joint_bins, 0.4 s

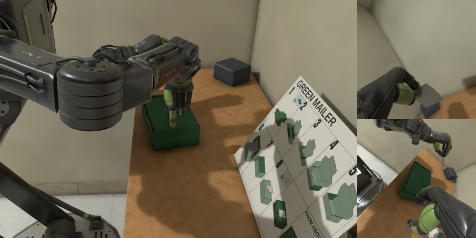R joints 89 43 -96 103 102 -59 -32, 436 -106 952, 0 -16 -99, 4 99 -16, 51, tips 15 14 124, 21 80 125, 4 81 125, -12 80 122, -28 82 109. L joints -8 13 -22 133 -60 -51 54, 462 214 1006, 80 27 -53, -50 -17 -85, 0, tips 15 -42 124, 21 -52 125, 4 -54 125, -12 -51 121, -27 -50 109. Torso joints 442. Base. Camera 365 -867 1422, 10 85 -52, 99 -10 2

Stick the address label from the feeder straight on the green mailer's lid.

128 128 128 128 128 128 128 137 128 128 128 128 128 128 128 128 128 128 128 128 128 128 128 130 128 80 127 97 110 140 0 128 128 128 128 128 128 128 128 128 128 128 128 128 128 128 128 128 128 128
